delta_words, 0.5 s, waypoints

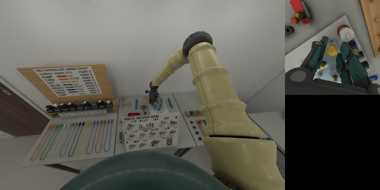R 108 782 679, 0 100 0, 63 0 78, 31. Base. Head -5 45. Camera 853, 0 71 71, 100 0 0

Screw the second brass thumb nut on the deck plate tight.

R up 1 ccw 1 close 14
